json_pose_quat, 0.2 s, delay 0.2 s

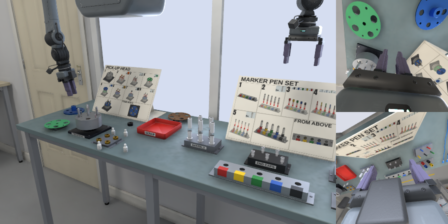R 434 -483 359, 0 0 -100, 0 -100 0, 94. L 33 519 161, 11 -11 -99, 90 43 5, 26. Base. Camera -607 -776 496, 69 65 -32, 68 -74 -2
{"right": {"position": [0.434, -0.483, 0.359], "rotation": [0.000, -1.000, 0.000, 0.000], "gripper": 0.094}, "left": {"position": [0.033, 0.519, 0.161], "rotation": [0.075, 0.533, 0.842, -0.017], "gripper": 0.026}, "base": [0.000, 0.000, 0.000]}

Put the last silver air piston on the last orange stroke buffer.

{"left": {"position": [0.053, 0.616, 0.149], "rotation": [0.113, 0.457, 0.882, -0.022]}}
